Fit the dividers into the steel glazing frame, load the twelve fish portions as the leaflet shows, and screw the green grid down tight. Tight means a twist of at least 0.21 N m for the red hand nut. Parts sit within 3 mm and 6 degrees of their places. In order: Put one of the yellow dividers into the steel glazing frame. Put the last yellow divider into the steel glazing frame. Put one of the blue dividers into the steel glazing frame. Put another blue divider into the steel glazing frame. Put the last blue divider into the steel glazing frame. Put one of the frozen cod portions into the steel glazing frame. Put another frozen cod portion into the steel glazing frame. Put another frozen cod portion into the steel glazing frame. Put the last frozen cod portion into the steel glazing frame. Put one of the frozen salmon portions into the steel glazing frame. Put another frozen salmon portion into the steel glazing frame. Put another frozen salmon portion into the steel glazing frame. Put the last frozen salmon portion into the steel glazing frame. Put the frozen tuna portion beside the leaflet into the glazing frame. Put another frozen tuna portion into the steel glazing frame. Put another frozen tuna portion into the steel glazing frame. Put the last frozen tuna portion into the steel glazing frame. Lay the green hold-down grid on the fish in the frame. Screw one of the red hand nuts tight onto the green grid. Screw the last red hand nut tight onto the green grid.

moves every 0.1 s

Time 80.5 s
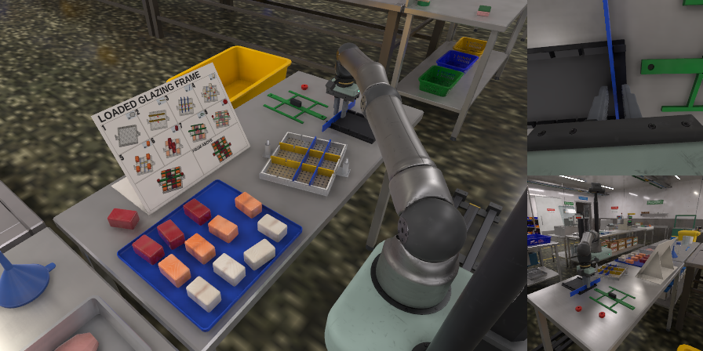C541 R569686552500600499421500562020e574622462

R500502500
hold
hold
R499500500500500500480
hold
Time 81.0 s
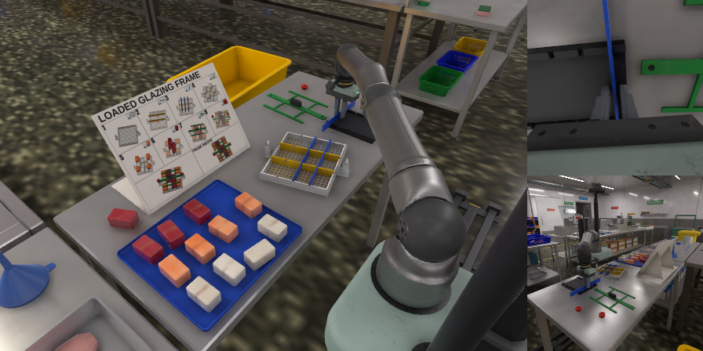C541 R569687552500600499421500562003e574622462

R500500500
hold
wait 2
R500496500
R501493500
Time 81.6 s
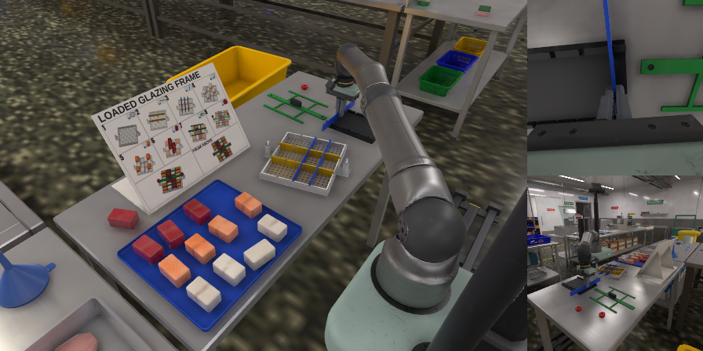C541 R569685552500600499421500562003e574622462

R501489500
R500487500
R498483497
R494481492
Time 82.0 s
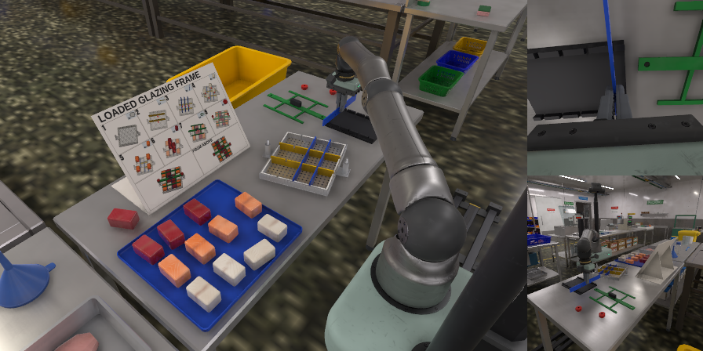C541 R569679552500600499421500562003e574618462

R487481484500499500500
R480484476
R475488469500497499500
R473492466500495499500
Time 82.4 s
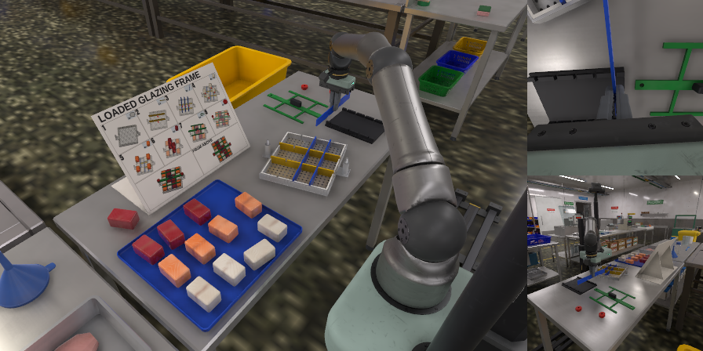C541 R560673540500600500419500559003e571595454

R471496464500494500500
R470499463500494500500
R469499462500493500500
R469498461500493500500
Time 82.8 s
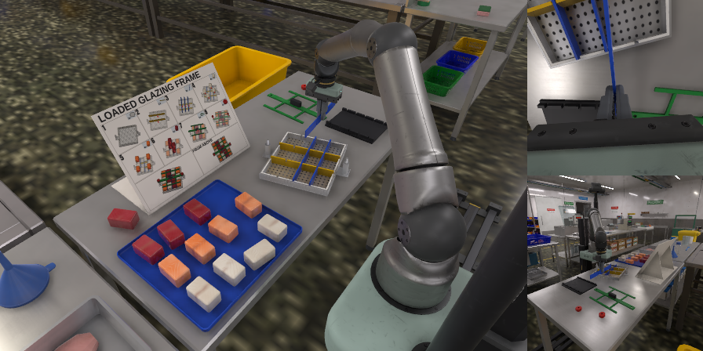C541 R546672524500600501414500550003e567578444

R470497461500494500500e486474477
R469497461500494500500
R470498462500494500500
R472500464500494499500
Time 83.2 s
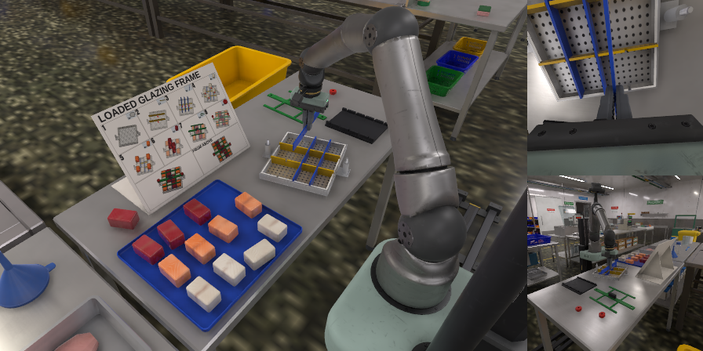C541 R533671507501600502409500542003e562567433

R474502467499494499500
R475503470499496500500
R478504476
R482507481500499500500
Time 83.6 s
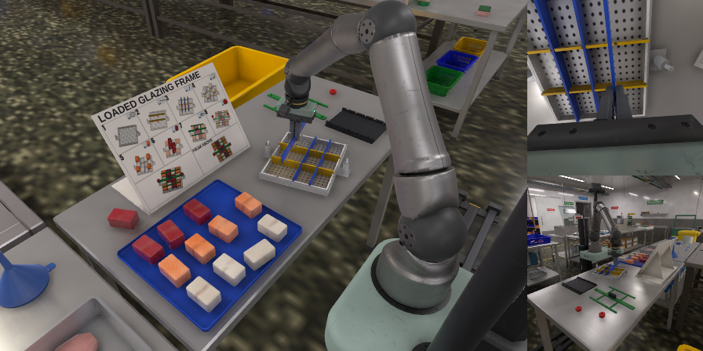C541 R523673494501600501407501537003e557563427

R488509487
R494510492
R497510497
R499509500
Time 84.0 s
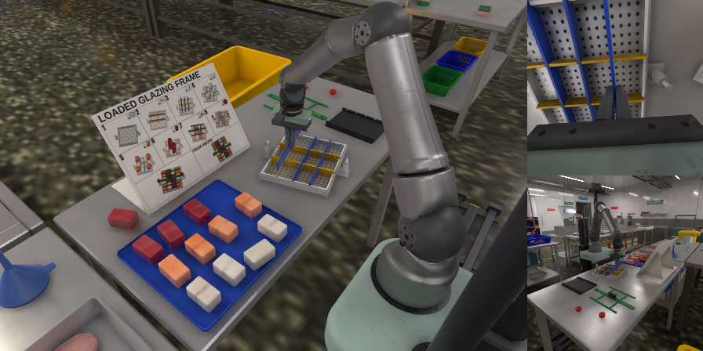C541 R520677491501600501407501537003e555564427

R500508500
R501507500
hold
hold
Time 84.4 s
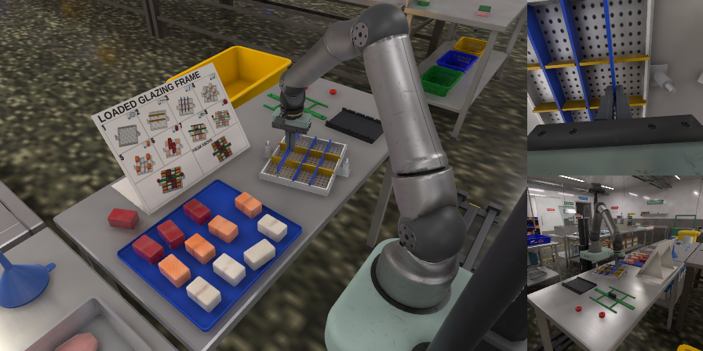C541 R520680491501600501407501537003e555565428

hold
R500501499
R500502499
R500503499
R500504499
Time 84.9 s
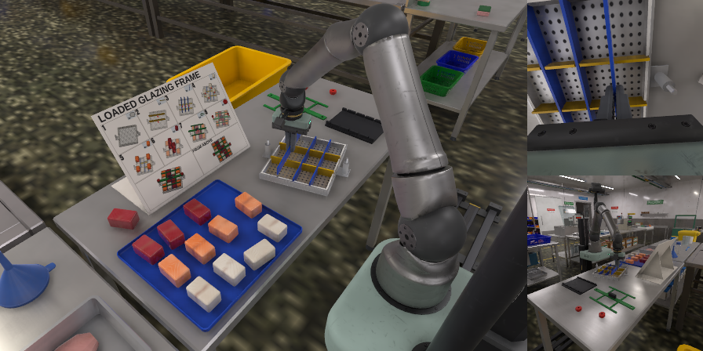C541 R520680491501600501407501537003e555565428

R500504499
R500504499
R500504499
R500503499
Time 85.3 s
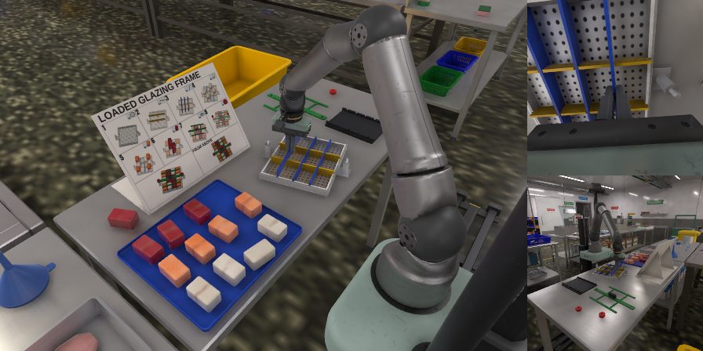C541 R520682491501600501407501537003e554565429

R499502500
R499502500
hold
R500501500499500501500
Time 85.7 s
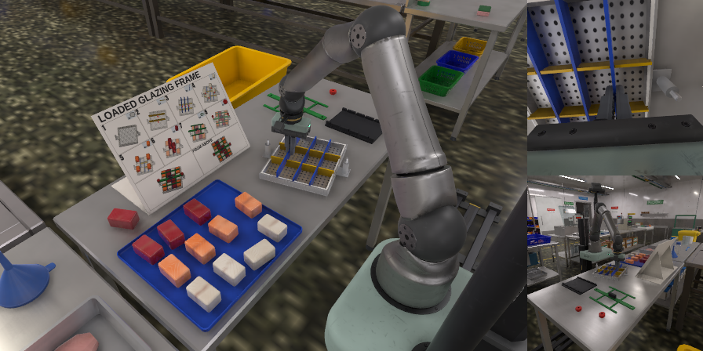C541 R520683491501600501407501537003e554566429

R500502500
R500503500499500500500
R500503500499500500500
R500503500
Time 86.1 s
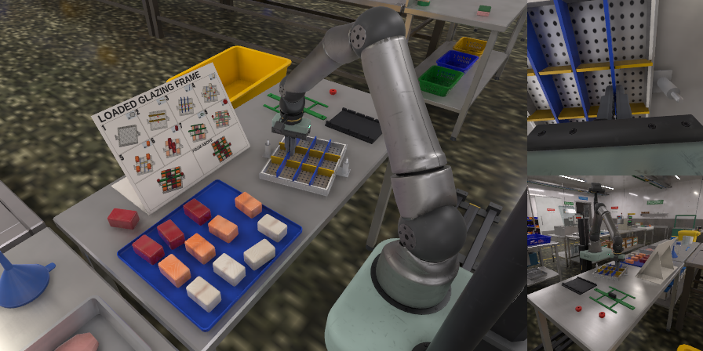C541 R520684491500600499407501537003e554567430

hold
hold
hold
R501502500
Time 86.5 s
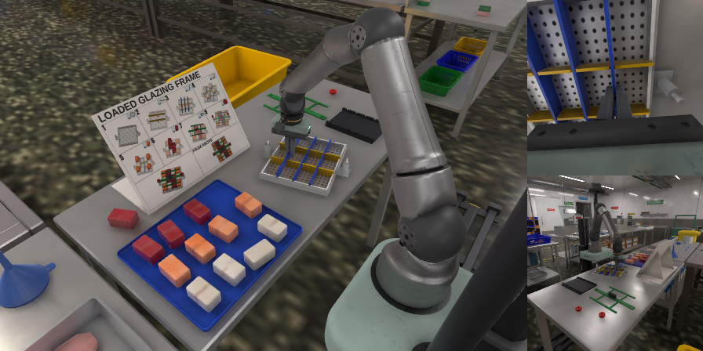C541 R520685491500600499407500537003e554567431

R501504501
R501505501
R500504500
R500504500
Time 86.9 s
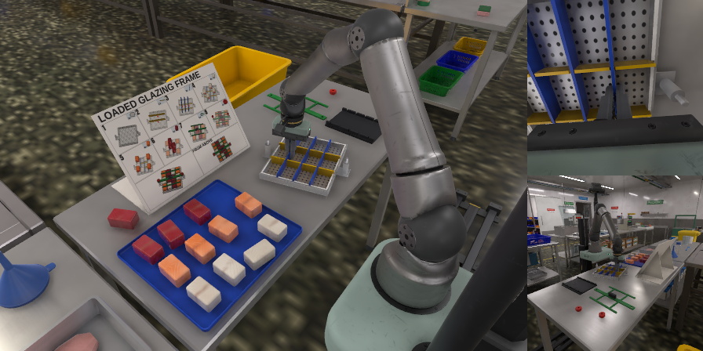C541 R520686491500600499407500537003e554568432

R500504500
hold
hold
R501501500500500500514
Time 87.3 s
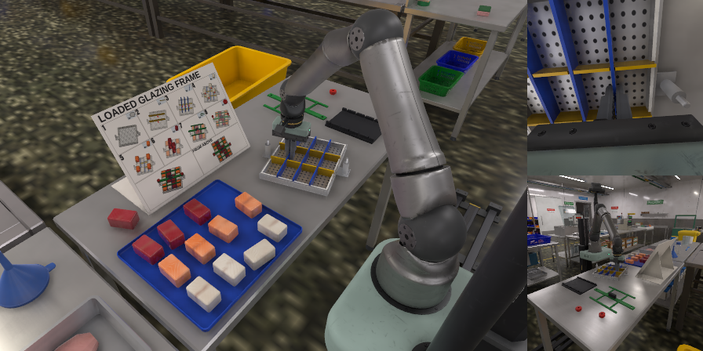C541 R520687491500600499407500537003e554568432

R501500500500500500517
R500499500
hold
hold
hold
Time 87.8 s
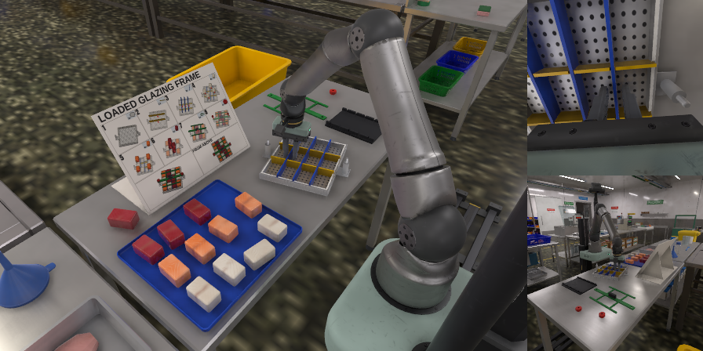C541 R520687491500600499407500537020e554568432

R500496500
R499492500
R499486499
R499480498500500500503
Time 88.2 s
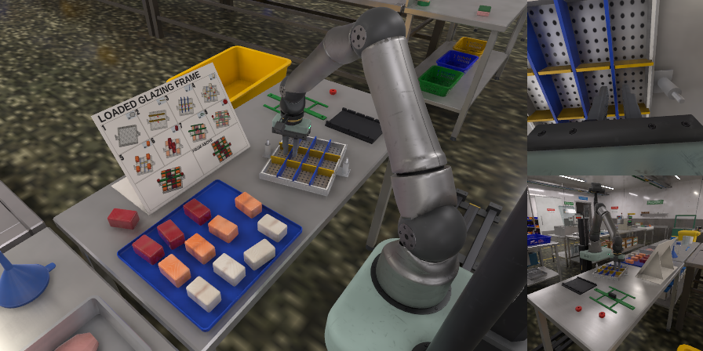C541 R520683491500600499407500537020e555566430

R499474492
R497471486500501500503
R494474474500503500500
R492481463500504500504
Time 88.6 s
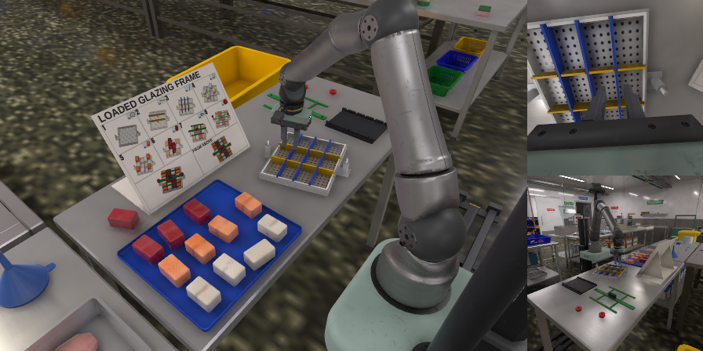C541 R519672484500600499408500539026e557559422

R490490457500506500500
R489496454500507500505
R489499453499507500500
R489499451499507500504
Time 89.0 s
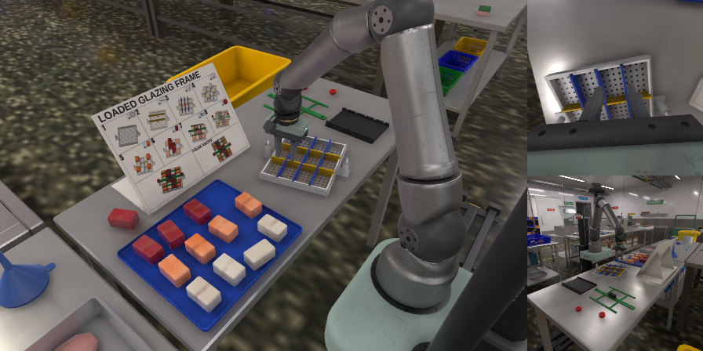C541 R514669464500600500412500548035e556551409

R488500452500508500500
R489501454500508500505
R490501455499508499500
R490502454499508500504
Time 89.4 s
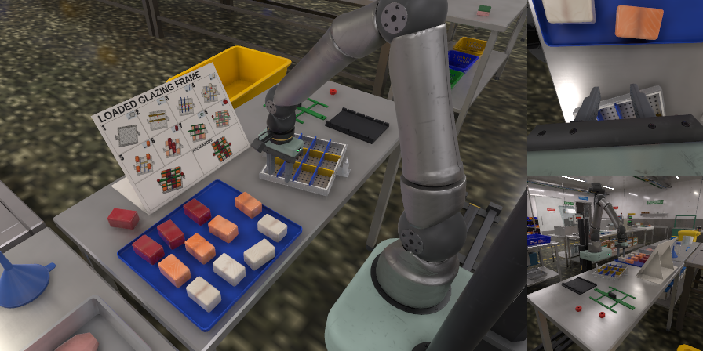C541 R510669443500600500419500558044e556547398

R489501455499507500500
R488500456500507500504
R487501457500508500500
R487501456499508500504
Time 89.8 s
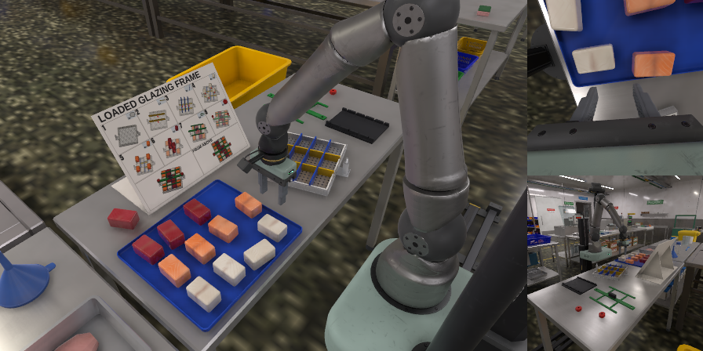C541 R505670423500600500426500568052e556544389

R488501456499507500500
R488501455500506500500
R489504455500505500500
R490507458499504500500
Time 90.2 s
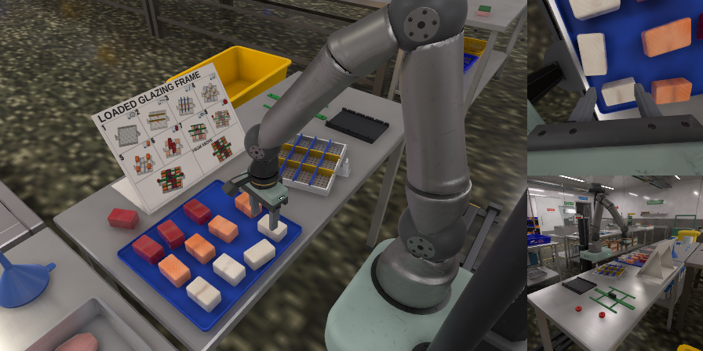C541 R500671403500600500433500574056e555543382

R493511467
R495515477500501500500
R497517487
R498516494
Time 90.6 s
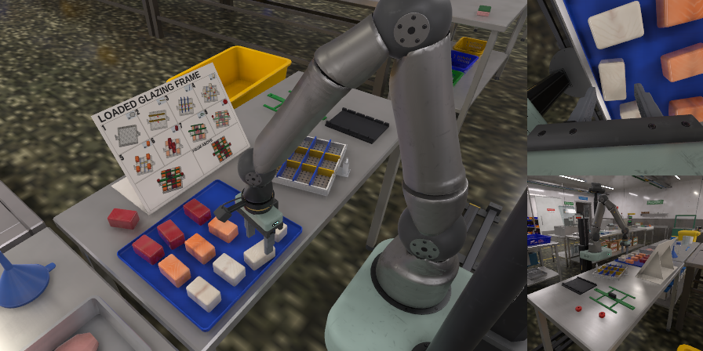C541 R497677392500600500435500576056e549545382

R499513498
R500511499
R501508500
R500506500
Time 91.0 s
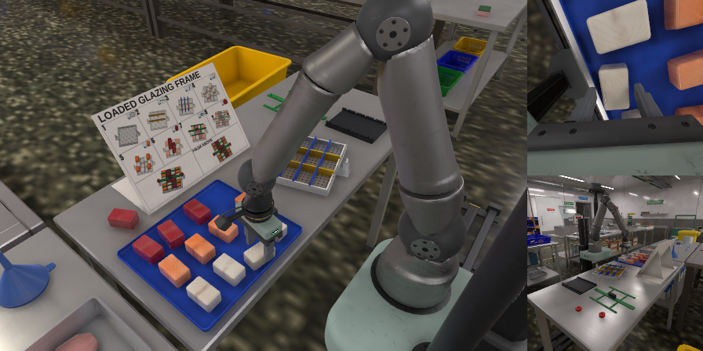C541 R497682391500600500435500576056e545546383

hold
R500501500
hold
hold
R500500500500500500497
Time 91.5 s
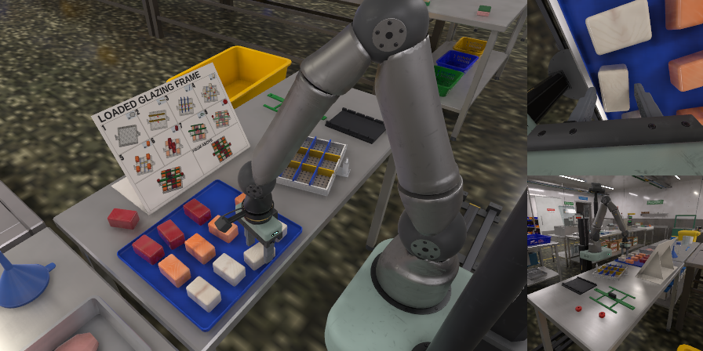C541 R497682391500600500435500576056e544547384

hold
R500500500500500500497
hold
R500500500500500500497
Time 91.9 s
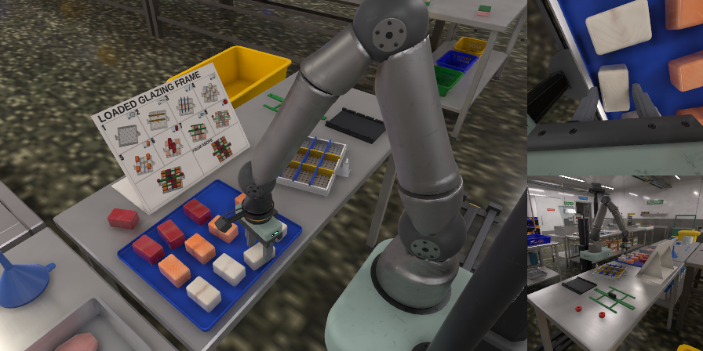C541 R497682391500600500435500576050e544547384

hold
R500500500500500500497
hold
R500500500500500500497
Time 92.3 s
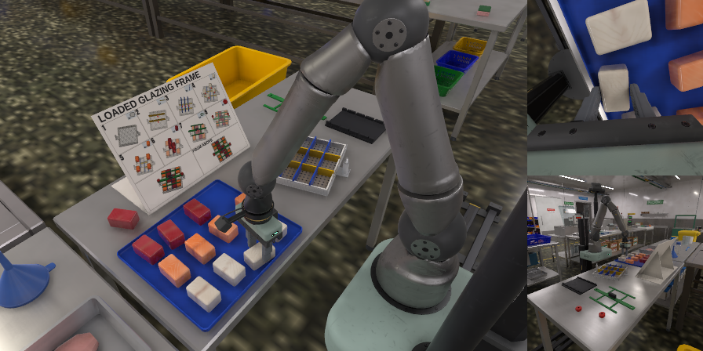C541 R497682391500600500435500576044e544547384

hold
R500500500500500500497
hold
R500500500500500500497
R500500500500500500497
R500500500500500500497
R500500500500500500497
R500500500500500500497
R501499500
R501496500
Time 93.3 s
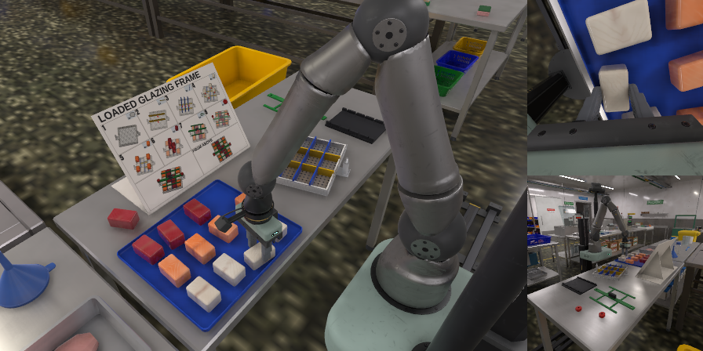C541 R497682391500600500435500576040e544547384

R501491500
R501486500
R501480501
R502475503
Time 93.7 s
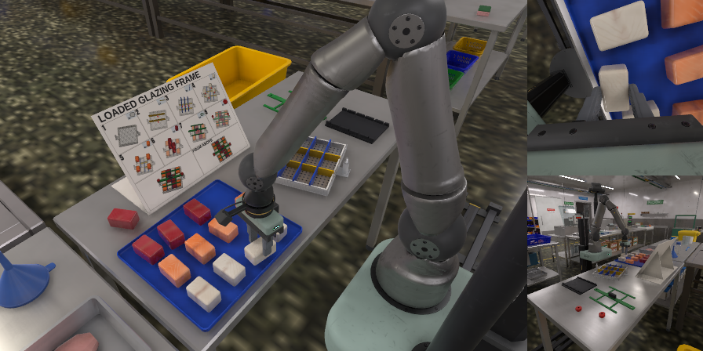C541 R498676391500600500435500576040e550544381

R504472512
R507473524500499500500
R510479535500496500500
R513488542500493500500
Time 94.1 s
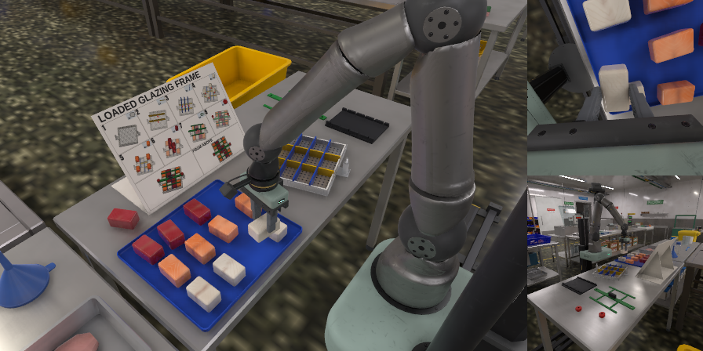C541 R501665401500600500433500574040e560542379

R513494545500492500500
R512498545500491500500
R511500545500490500500
R513500545500489499500
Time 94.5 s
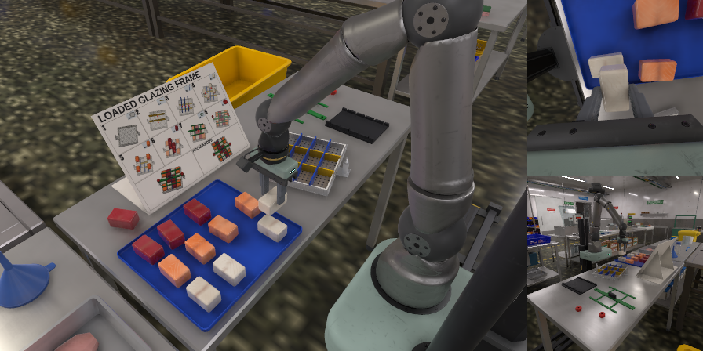C541 R506664421500600499423500564040e560542385

R514499546501489500500
R513499547501490500500
R512500547500490500500
R511501546500489500500
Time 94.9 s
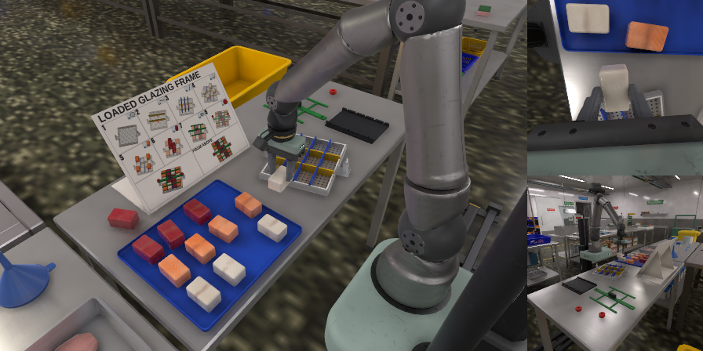C541 R511664442500600499414501551040e559545394

R511502545501490500500
R510502544501491500500
R509504541500494500500e494511522
R509508535500497500500
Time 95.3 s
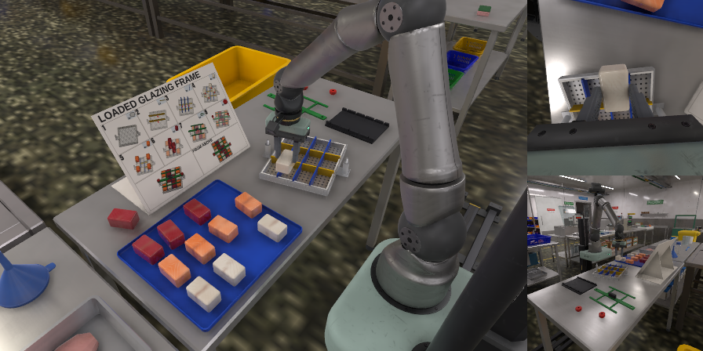C541 R516665462500600499408501539040e557549404

R508512526501498500500
R507514518
R504514509
R501511503
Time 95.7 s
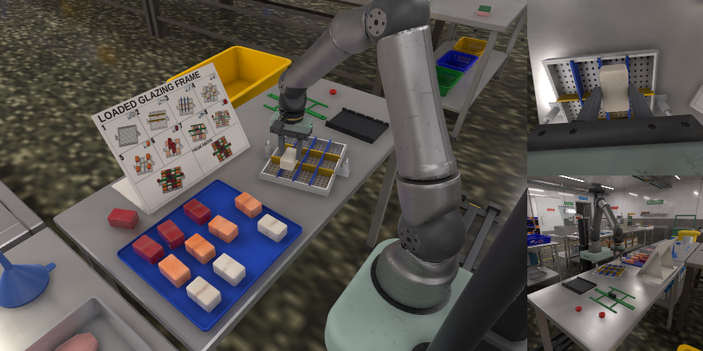C541 R519671470500600499407501537040e555553412

R500508500
R500507500
R500506500
hold
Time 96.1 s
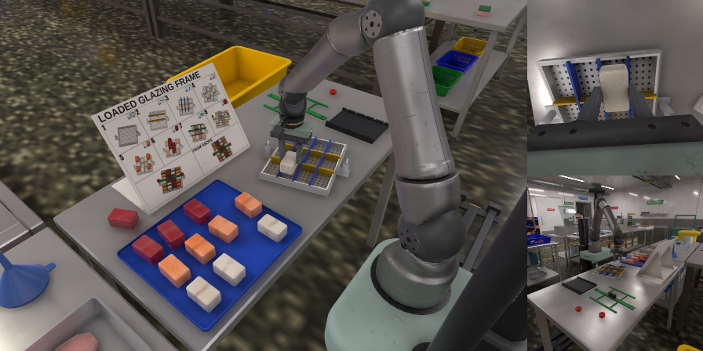C541 R519674470500600499407500537040e554554413

hold
hold
R500501500
R500502499
R500504499
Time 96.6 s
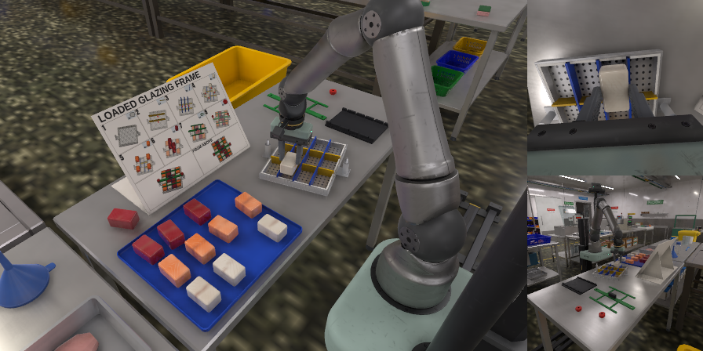C541 R519675470500600500407500537040e554555414

R500506499
R500508499
R500509500
R500509500
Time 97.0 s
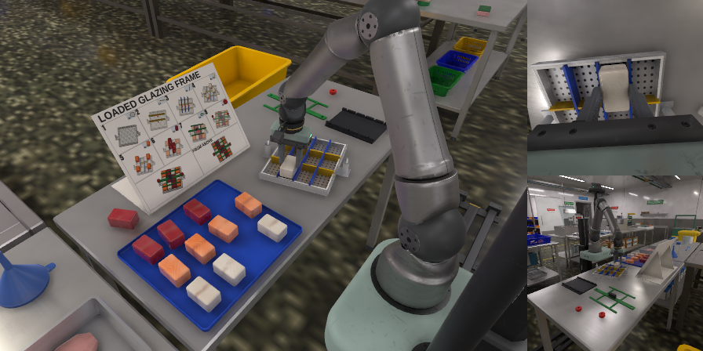C541 R519678470500600500407500537040e553556415

R500508499
R501506499
R501505500
hold
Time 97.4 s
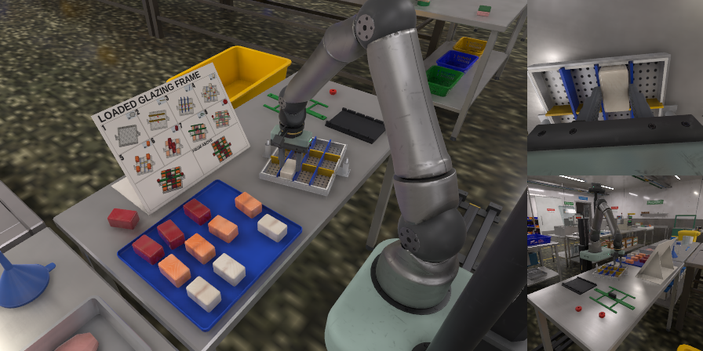C541 R519681470500600500407500537040e553557417

hold
hold
R500500499500500500509
hold
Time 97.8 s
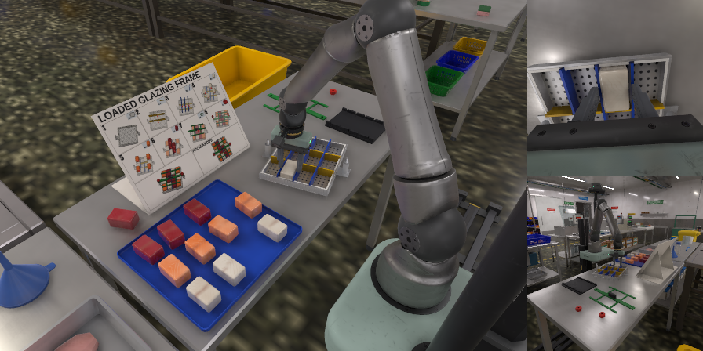C541 R519682469500600500407500537049e552557417

hold
hold
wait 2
R499496501
R499492501
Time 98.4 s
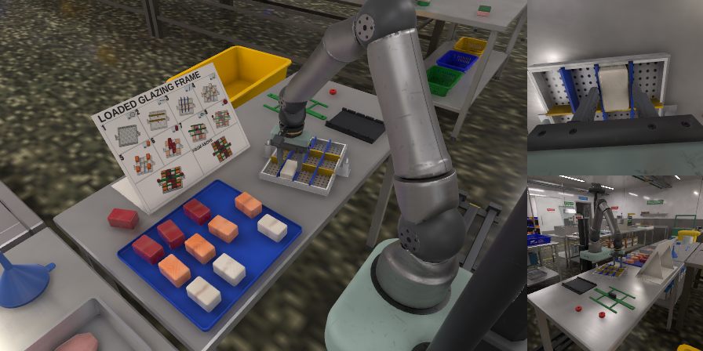C541 R519680470500600500407500537049e553557416

R500486499
R500481496
R497478488500504500500
R494480481500508500500
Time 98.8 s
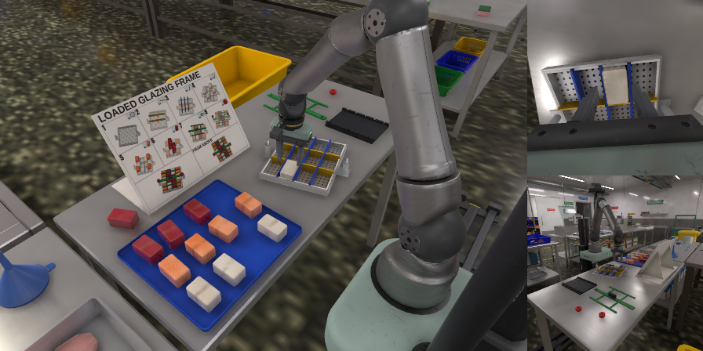C541 R518672466500600500409500541049e555553411

R494486479499512500500
R495494480499516500500
R495498483500517500500
R495499484500517500503
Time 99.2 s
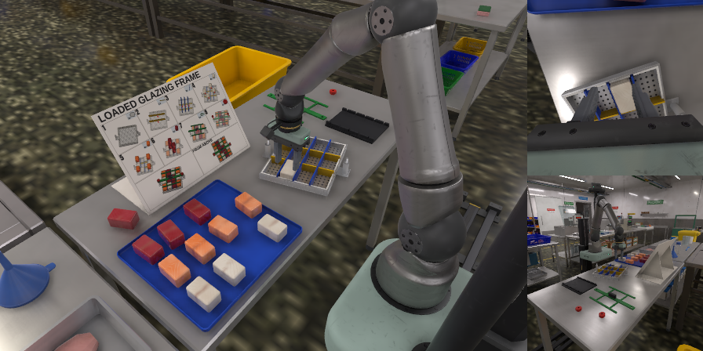C541 R516669457500600500421500561049e555550404

R496499485500517500500
R497500485500517500500
R497500485500517500500
R498500485500517500500
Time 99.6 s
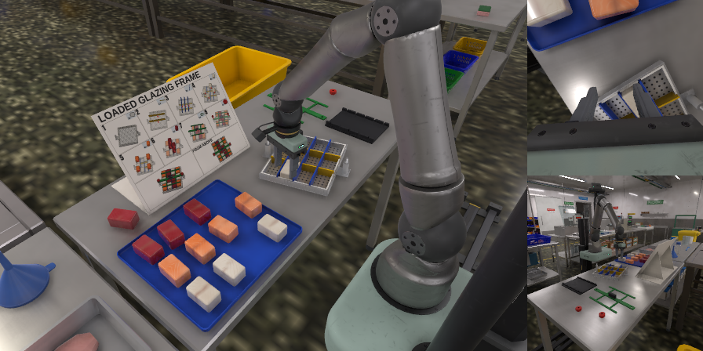C541 R514669451499600500440500580052e554548399

R497499485499517500500
R497499485499518500500
R496499486500517500500
R496499486500517500500
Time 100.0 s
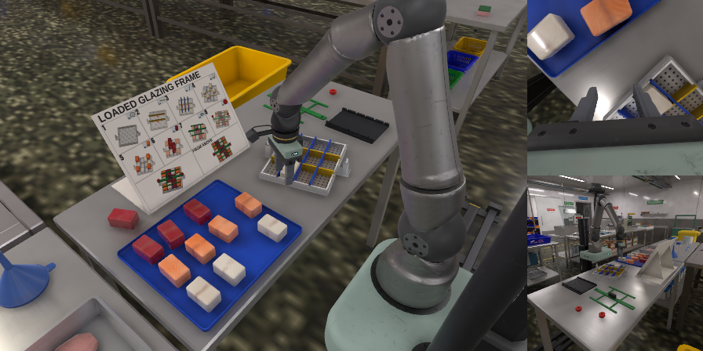C541 R513669444499600499464500593052e554547395

R496499486500517500500
R496500485500517500500
R495500484500517500500
R495501485500517500503
